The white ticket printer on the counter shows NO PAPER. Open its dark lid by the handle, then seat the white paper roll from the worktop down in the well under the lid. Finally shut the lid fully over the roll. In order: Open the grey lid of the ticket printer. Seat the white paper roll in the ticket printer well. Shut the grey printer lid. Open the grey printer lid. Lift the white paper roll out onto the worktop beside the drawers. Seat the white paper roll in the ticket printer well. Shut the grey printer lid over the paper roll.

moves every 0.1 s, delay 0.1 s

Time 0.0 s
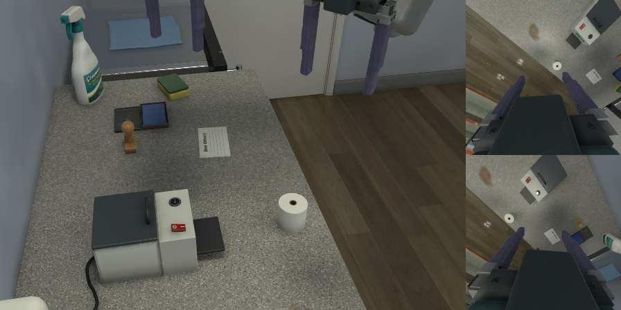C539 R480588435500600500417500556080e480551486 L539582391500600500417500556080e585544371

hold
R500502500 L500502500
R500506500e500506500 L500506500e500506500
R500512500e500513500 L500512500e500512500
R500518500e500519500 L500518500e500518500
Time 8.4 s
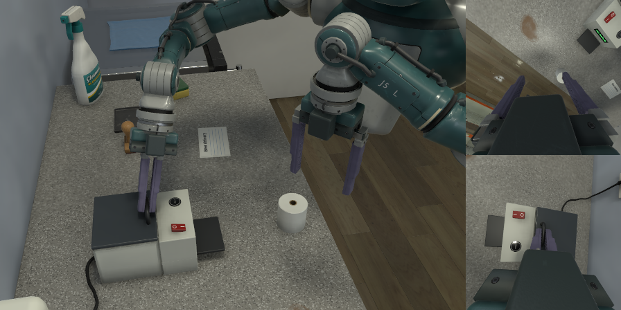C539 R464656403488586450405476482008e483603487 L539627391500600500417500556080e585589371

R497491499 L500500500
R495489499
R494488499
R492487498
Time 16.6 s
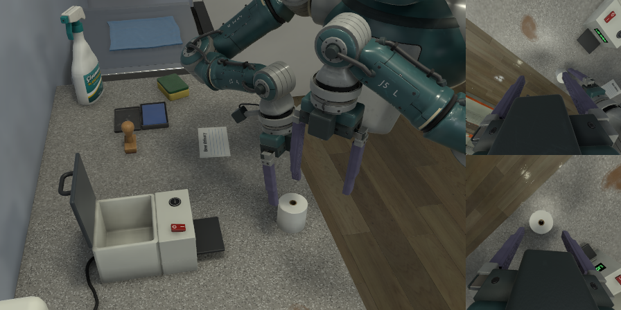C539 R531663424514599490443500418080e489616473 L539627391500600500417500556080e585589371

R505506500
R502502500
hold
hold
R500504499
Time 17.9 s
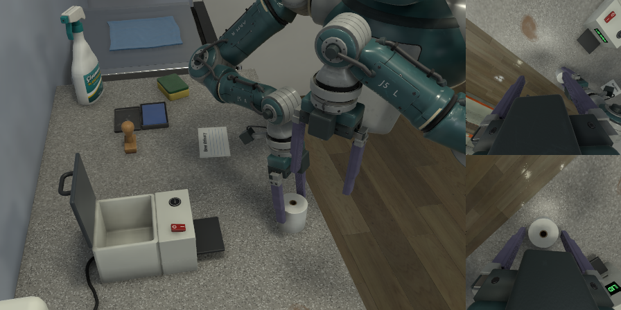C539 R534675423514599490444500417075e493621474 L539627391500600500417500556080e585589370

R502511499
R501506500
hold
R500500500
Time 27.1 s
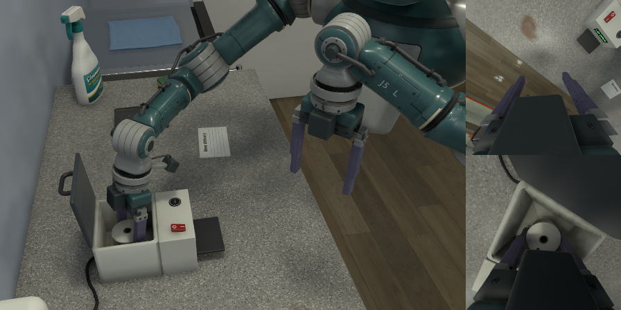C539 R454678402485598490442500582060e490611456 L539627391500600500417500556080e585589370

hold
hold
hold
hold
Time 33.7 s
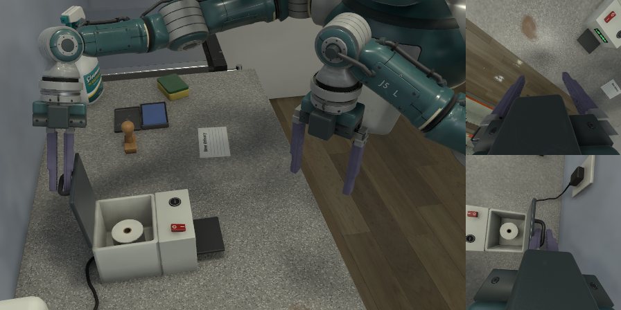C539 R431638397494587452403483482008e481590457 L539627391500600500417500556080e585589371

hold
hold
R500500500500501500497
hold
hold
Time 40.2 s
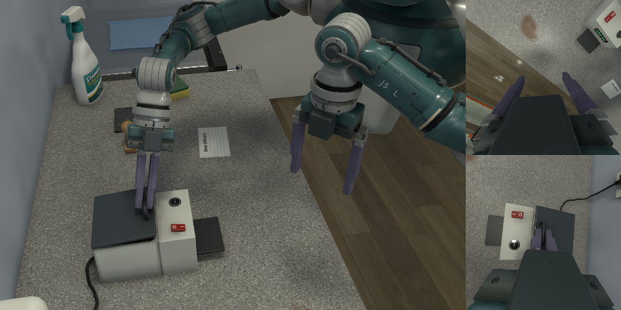C539 R463653403488586450404477482008e483605487 L539627391500600500417500556080e585589370

R491485497
R490484497
R488484496
R486484496
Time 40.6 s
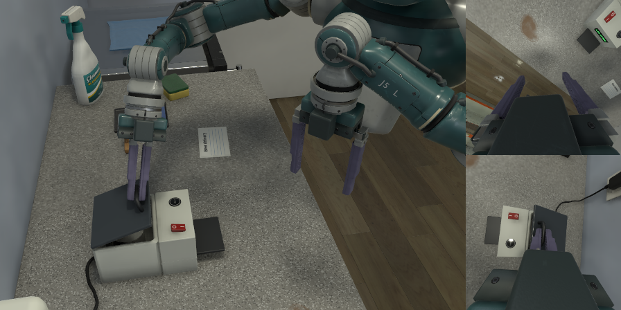C539 R460647402489585449405477482008e482603486 L539627391500600500417500556080e585589370

R485485496500501500500
R484486496
R483488496500502500500
R483489496500502499500
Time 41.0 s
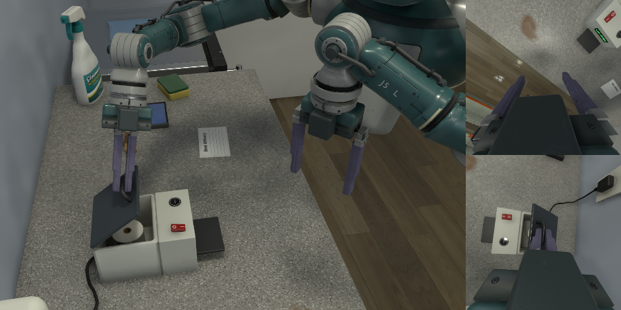C539 R455641401490586449404478481008e481601483 L539627391500600500417500556080e585589370

R481491495
R480492495500502500500
R480494495501502500500
R480496496501502499500
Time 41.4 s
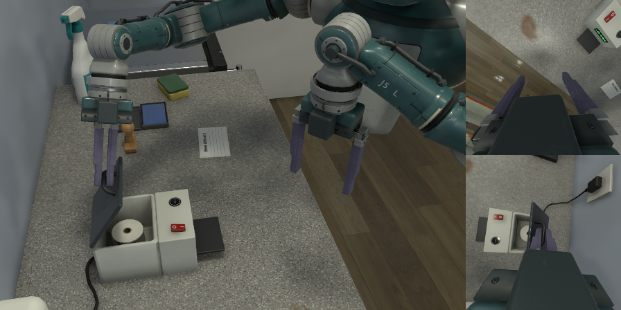C539 R447637400492586449404480481008e480599478 L539627391500600500417500556080e585589370

R480498495
R481499495
R482500496500502500500
R483501496
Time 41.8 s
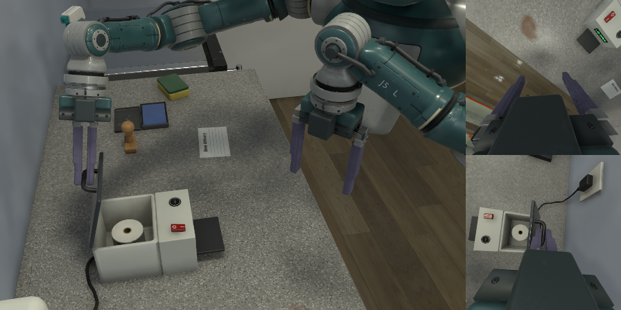C539 R440636399493586450404481481008e480597470 L539627391500600500417500556080e585589371

R484502496501502500500
R486503496501502500500
R487503496
R489503497501502500500
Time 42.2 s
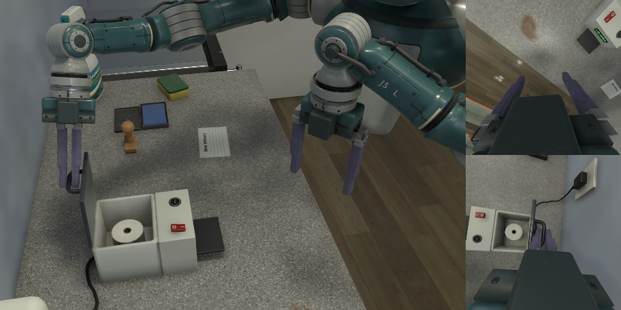C539 R434636398495586450403483481008e480594463 L539627391500600500417500556080e585589371

R491502497
R493502497
hold
hold
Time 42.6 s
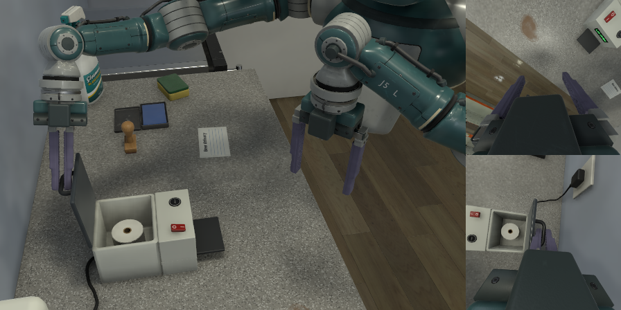C539 R431637397495587450403484481008e481590458 L539627391500600500417500556080e585589371

hold
R497500499500502500507
R496500499
hold
R497498499
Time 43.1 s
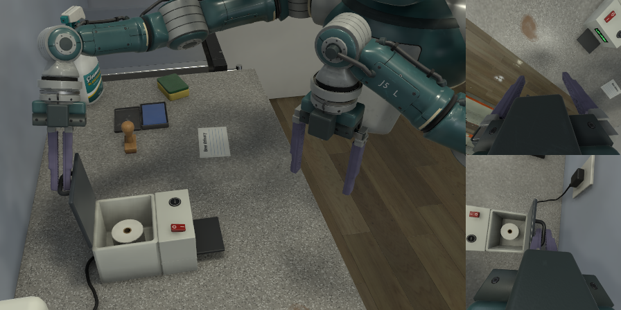C539 R431637397496587450403484481008e481589456 L539627391500600500417500556080e585589371

R499497502
R500494504
R500491506
R501488507
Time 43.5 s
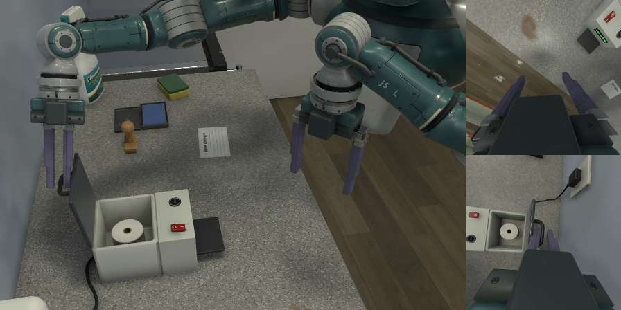C539 R431636398494587450403484482015e480589457 L539627391500600500417500556080e585589370

R500485508
R500483509
R501484510
R505487511501499500503
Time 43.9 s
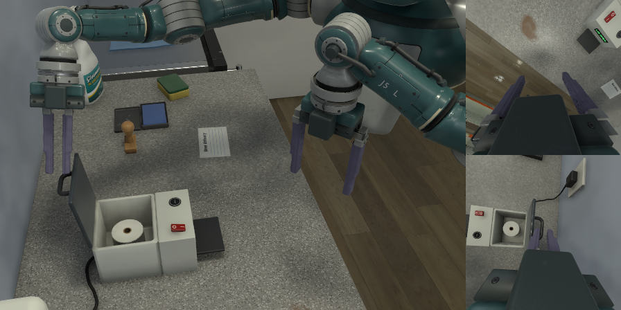C539 R431630401494587450403484483015e479588461 L539627391500600500417500556080e585589370

R512492510502496500500
R519495508503492501507
R525499506505488501500
R528500505507485502512
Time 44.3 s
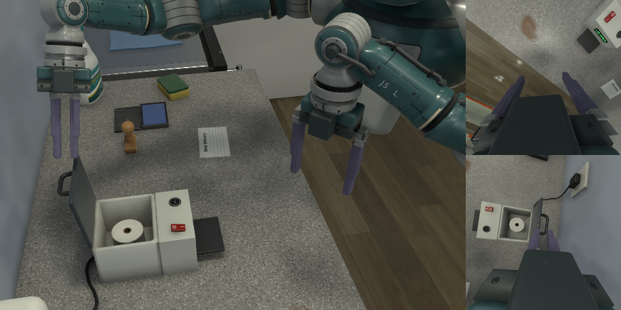C539 R435626405496588452404483477015e478590467 L539627391500600500417500556080e585589370

R524500503507486504500
R519501502506487505505
R515502501506488506500
R513503501506488507506
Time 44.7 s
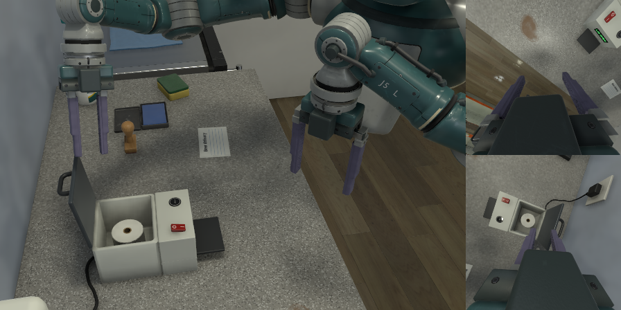C539 R445626406499592460412481457032e478591470 L539627391500600500417500556080e585589371

R512504500506489507500
R511505500506490507505
R510506500506490507500
R509506501506490507506
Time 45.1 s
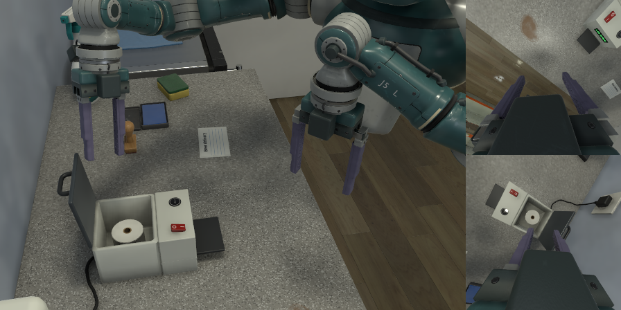C539 R450627407495595468422477442043e478592470 L539627391500600500417500556080e585589371

R508507501507490508500
R508507501507490508505
R507509500507490508500
R507510500507490508505
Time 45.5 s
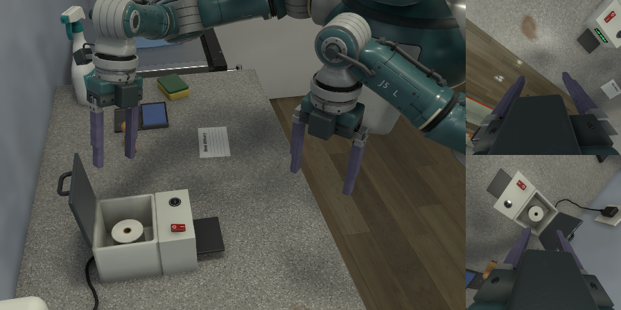C539 R454630407488596476434474429054e479593470 L539627391500600500417500556080e585589371

R506510499507490508500
R506510499507490508504
R505510498506490508500
R505511498506490507503
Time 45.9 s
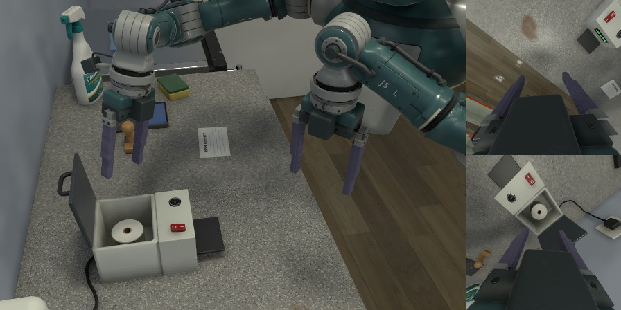C539 R456634407479596484449475418063e479594468 L539627391500600500417500556080e585589371

R504511498506489507500
R503512499507489507500
R503511499506489507500
R503511497506489507504
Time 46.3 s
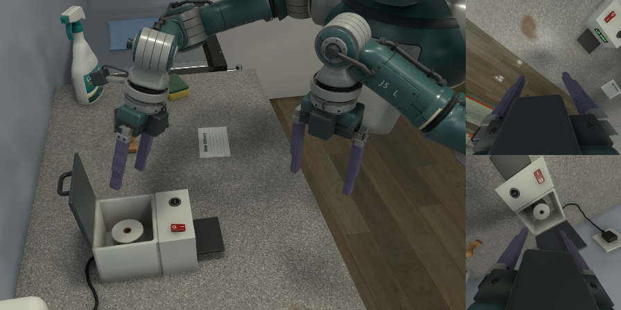C539 R458639406471595489465479409066e480596466 L539627391500600500417500556080e585589371

R503513497506489507500
R503515497506489507500
R503515498505489506500
R502515498505489506500
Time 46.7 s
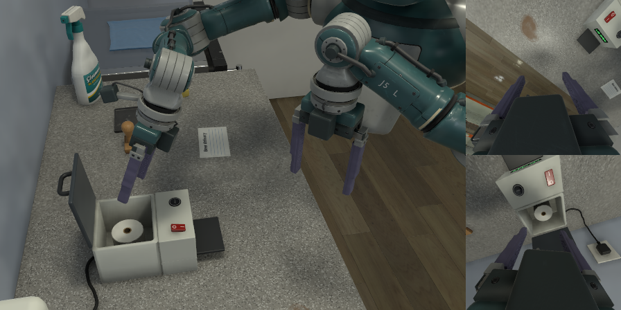C539 R459644405463593492482484403070e481598465 L539627391500600500417500556080e585589371

R502516498505490506500
R502516498505490505500
R502516498505491504500
R501515498504492504500
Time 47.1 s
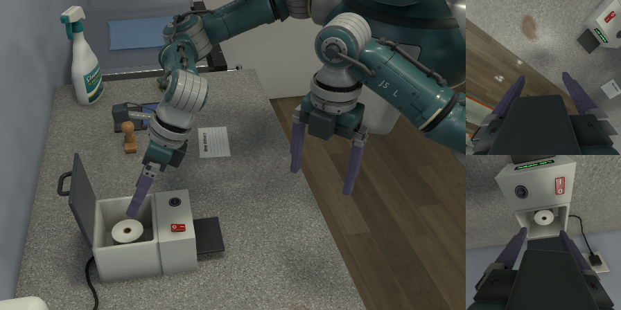C539 R460651404457590493498491400070e482601464 L539627391500600500417500556080e585589371

R501513498503492504500
R501511498503493503500
R500510498503494503500
R500509498503495503500
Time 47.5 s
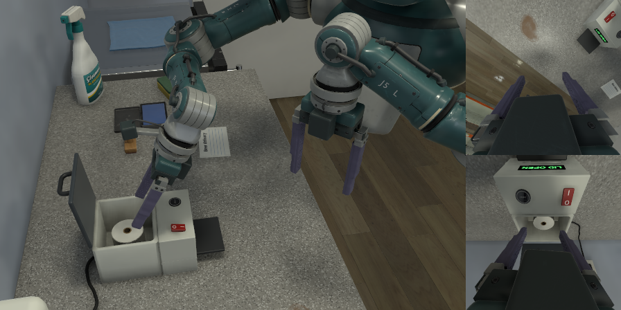C539 R460657403453588492510497401070e483603463 L539627391500600500417500556080e585589371

R500508499502496502500
R500506499501497501500
hold
hold
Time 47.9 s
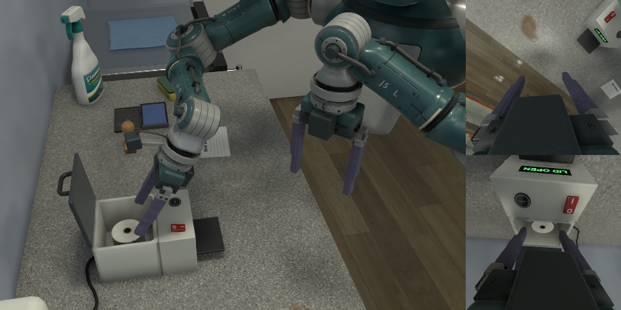C539 R460660403450586492516500401070e484604462 L539627391500600500417500556080e585589371

hold
R499503500500499500500
R498506500
R496509501500499500500
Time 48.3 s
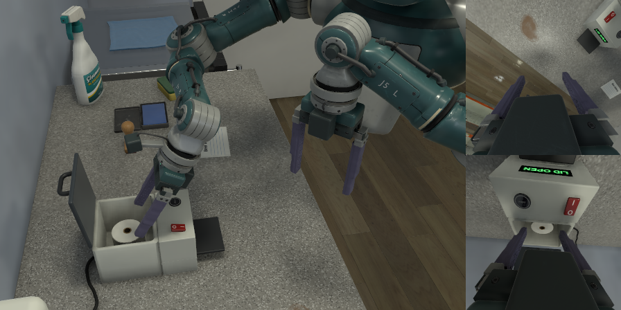C539 R460661402450586492517500401070e484604463 L539627391500600500417500556080e585589371

R495511500500499500500
R494513500500499500500
R493514500
R492514500
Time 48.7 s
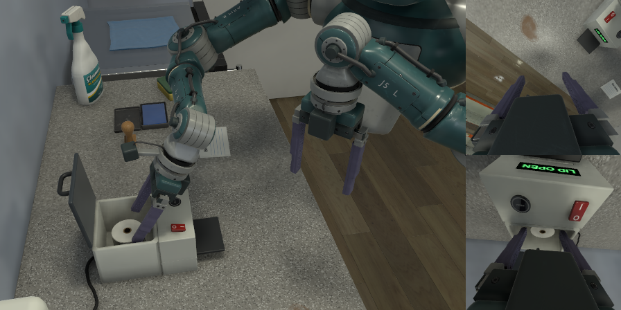C539 R458666403451587491518500402070e484606463 L539627391500600500417500556080e585589370

R493514499
R493513499
R493513499
R493512498
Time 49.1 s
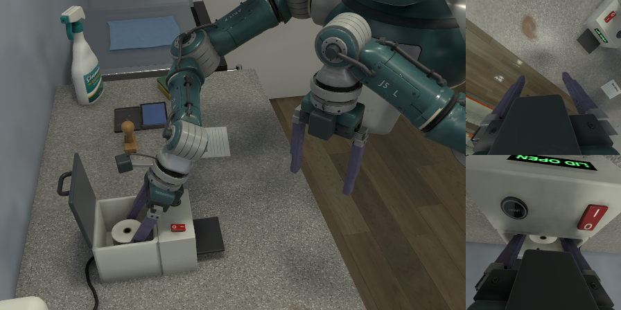C539 R455672402451587491518500402070e485607462 L539627391500600500417500556080e585589371

R493511498
R493509499
R496506499
R498503499
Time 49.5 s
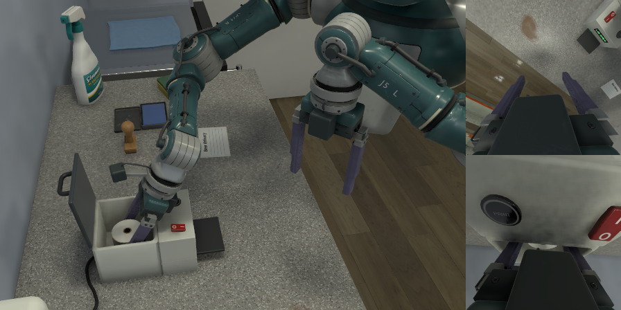C539 R452676402451587491518500402070e487609460 L539627391500600500417500556080e585589371

hold
hold
R500500500500500500494
hold
hold
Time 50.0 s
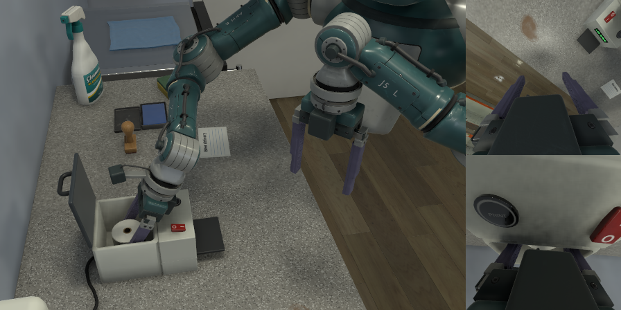C539 R452676401451586491518500402070e487609460 L539627391500600500417500556080e585589371

R500500500500500500494
hold
R500500500500500500494
hold
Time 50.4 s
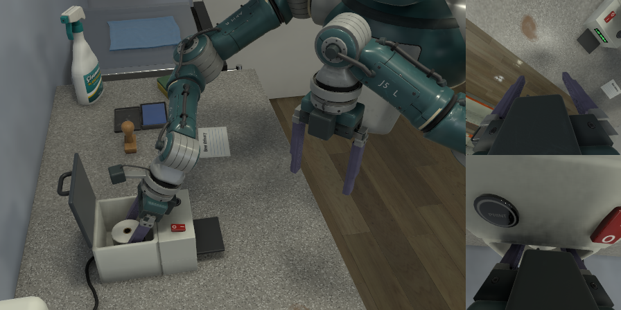C539 R452676401451586491518500402059e487609460 L539627391500600500417500556080e585589370

hold
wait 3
Re503505502
Re506510502
Re508513503
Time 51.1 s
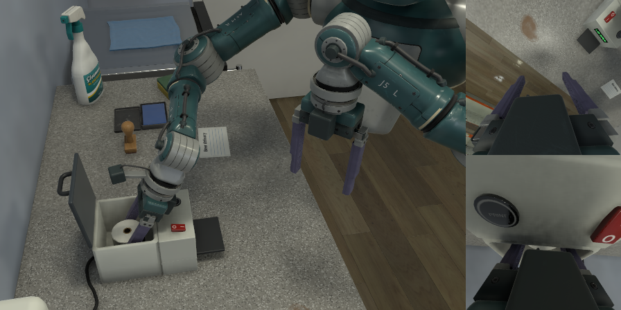C539 R452676401451587491518500402059e487610460 L539627391500600500417500556080e585589370

Re508513502
R500500499e509513501
R500498499e507510501
R500494500e503504502
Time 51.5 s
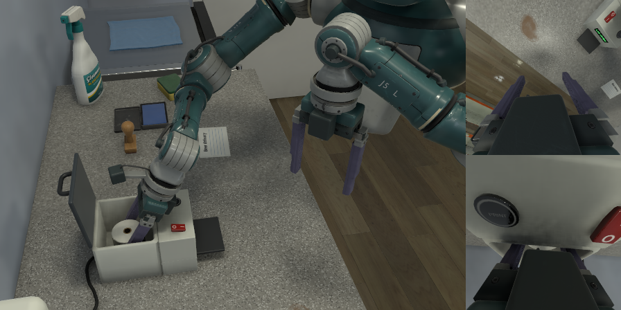C539 R452676401451587491518500402059e491615461 L539627391500600500417500556080e585589370

R500490500
R500488501
R500486501
R500483500
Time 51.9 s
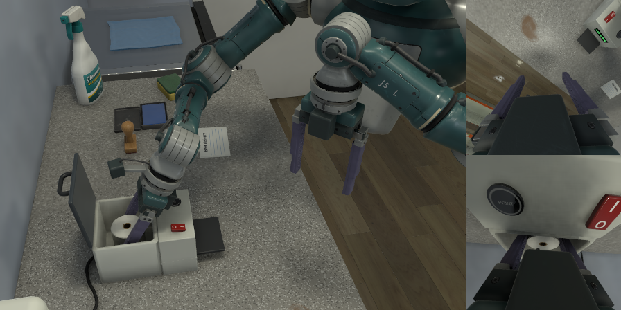C539 R452672402451587491519500402059e491616461 L539627391500600500417500556080e585589371

R500481499
R501479499
R501477500
R501474501499500499500
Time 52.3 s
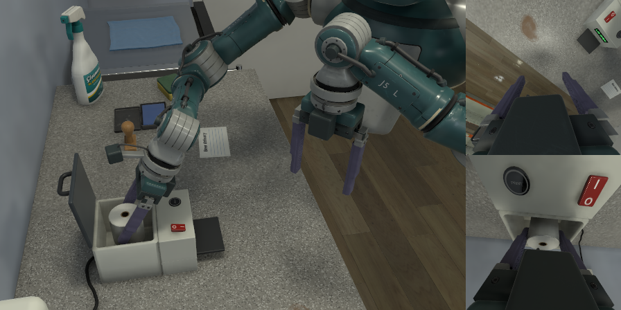C539 R452664402451586491519500402059e489613462 L539627391500600500417500556080e585589370

R502471502499501498500
R502469503499502498500
R503473504498503497500
R504482505497504496500
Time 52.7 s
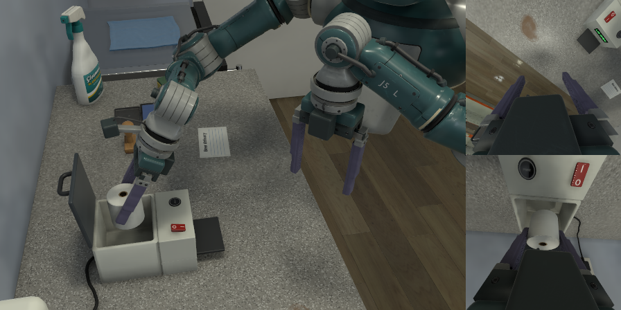C539 R453652402453587490517498401059e486610463 L539627391500600500417500556080e585589370

R505490507496505494500
R506494508496506493500
R506495509495507492500
R506495510494508491500
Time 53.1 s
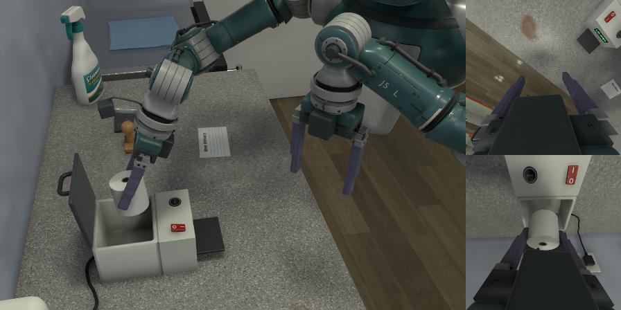C539 R455648406459591488509491401059e485608466 L539627391500600500417500556080e585589370

R507496512493509490500
R507496512493509489500
R508497513493509488500
R508498513492510488500
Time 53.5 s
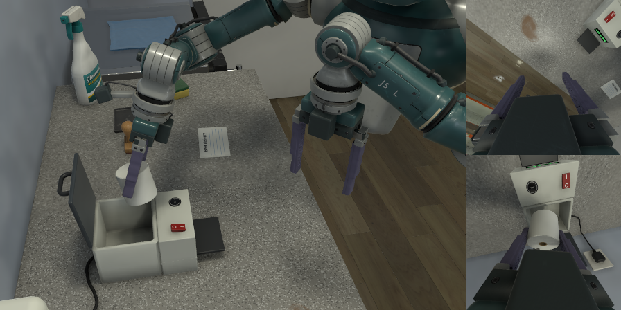C539 R458646410472594483494481402059e484608472 L539627391500600500417500556080e585589370

R508498513492511488500
R508498513492510488500
R508498513492510488500
R508499514492510488500
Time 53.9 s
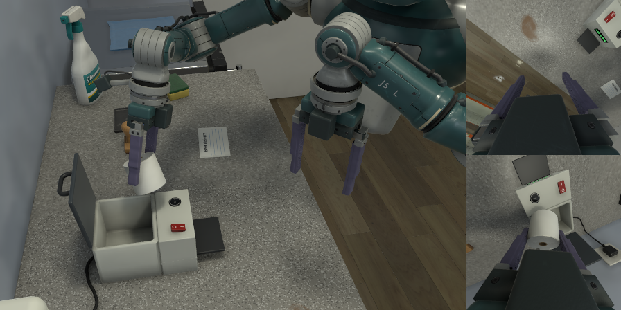C539 R462645416485596475476472407059e484608480 L539627391500600500417500556080e585589370

R507499513493510489500
R507500514493509489500
R507501514493508489500
R508502514493508490500e509503522
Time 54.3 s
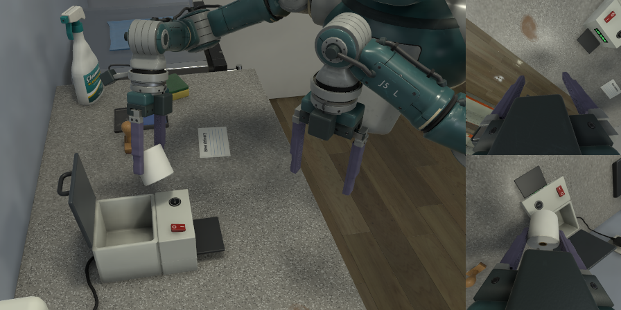C539 R465645422497594465458467415059e486607490 L539627391500600500417500556080e585589370

R508502514494509490500e511506520
R508503515494509490500
R507504516493509489500
R507506516493508489500
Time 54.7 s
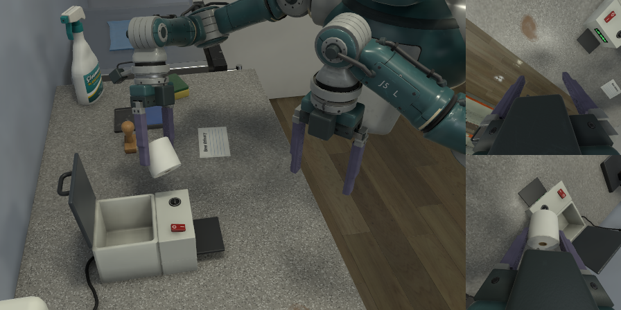C539 R468646428505590456443467425059e490609499 L539627391500600500417500556080e585589370

R506506515493508490500
R506507514494509490500e521517508
R506508514494509490500
R506508514494509490500
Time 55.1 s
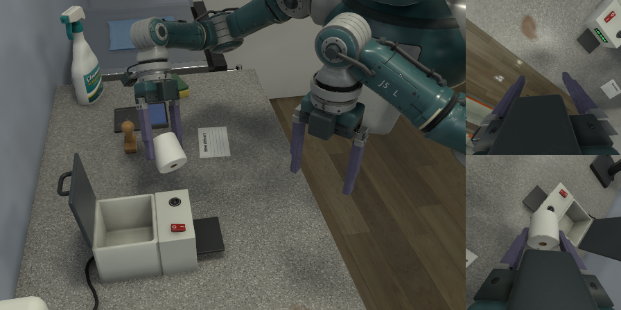C539 R471649434512583446429469436059e498615505 L539627391500600500417500556080e585589370

R506508514493509490500
R505508511493508490500
R504509510493508490500
R503510508493509490500
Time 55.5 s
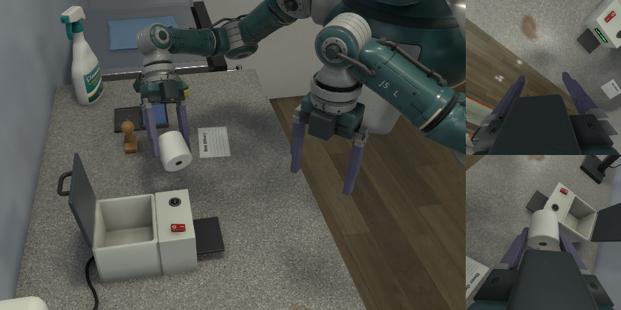C539 R473653439516575436418474449059e507621508 L539627391500600500417500556080e585589370

R503512507493509489500
R502514506493509489500
R501515505494509490500
R502516505494508490500
